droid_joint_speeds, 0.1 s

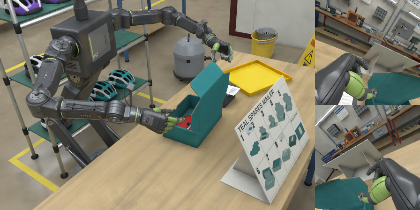R joints 62 66 -65 86 102 -15 53, 638 -310 1071, 42 84 -35, 89 -45 0, 33, tips 15 14 124, 15 79 125, 6 44 74, -10 40 66, -21 39 60. L joints 83 47 -88 79 110 -13 44, 675 143 1091, 22 -88 -43, -98 -19 -11, 36, tips 15 -12 124, 15 -82 126, 6 -44 74, -10 -40 66, -21 -39 60. Torso joints 442. Base. Camera 1047 -1194 1768, -40 73 -55, 90 44 -7

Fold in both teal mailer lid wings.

[-0.21, -0.04, 0.31, 0.01, -0.20, -0.11, 0.10, 0.66, 0.000, 0.000, 0.000, 0.000, 0.000, 0.000, 0.000, 0.000, 0.000, 0.000, 0.000, 0.000, 0.000, 0.000, 0.000, -0.49, -0.54, 0.81, -0.92, 0.68, -0.64, -0.86, 0.63, 0.000, 0.000, 0.000, 0.000, 0.000, 0.000, 0.000, 0.000, 0.000, 0.000, 0.000, 0.000, 0.000, 0.000, 0.000, -0.001, 0.000, 0.000, 0.00]
